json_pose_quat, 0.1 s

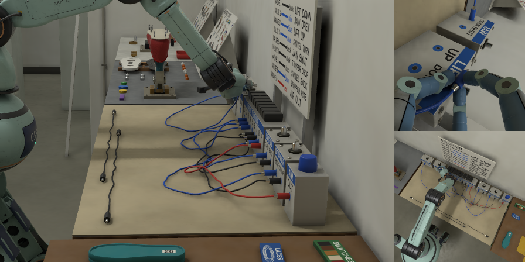R 670 268 897, 37 86 -37, 31 26 92, 13, tips 0 -15 146, 12 7 146, -12 8 146. Base. Camera 401 -1763 1344, 7 96 -28, 100 -6 2
{"arm": {"position": [0.670, 0.268, 0.897], "rotation": [0.063, 0.238, 0.792, 0.559], "gripper": 0.013, "thumb": [0.000, -0.015, 0.146], "index": [0.012, 0.007, 0.146], "middle": [-0.012, 0.008, 0.146]}, "base": [0.000, 0.000, 0.000]}

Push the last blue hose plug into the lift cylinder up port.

{"arm": {"position": [0.671, 0.269, 0.897], "gripper": 0.000, "thumb": [0.000, -0.013, 0.146], "index": [0.010, 0.006, 0.145], "middle": [-0.010, 0.006, 0.145]}}
